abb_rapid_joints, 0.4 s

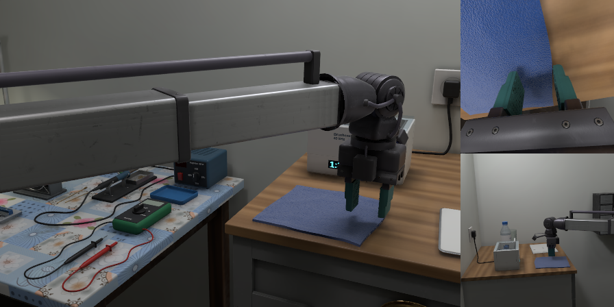R joints 34 218 218 0 -90 -29, 744 -465 924, 0 0 -100, -9 -100 0, 42. Torso joints 637. Base. Camera -25 -593 1247, 85 43 -30, 44 -90 -1
MoveAbsJ [33.8,217.5,217.5,0.0,-89.9,-28.7], vmax, fine, tool0;
g_MoveTo 42.3;
Set_torso [637.5];
Set_base [0.0,0.0,0.0];

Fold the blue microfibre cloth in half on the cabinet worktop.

MoveAbsJ [33.9,218.0,218.0,0.3,-89.9,-28.7], vmax, fine, tool0;
Set_torso [614.6];
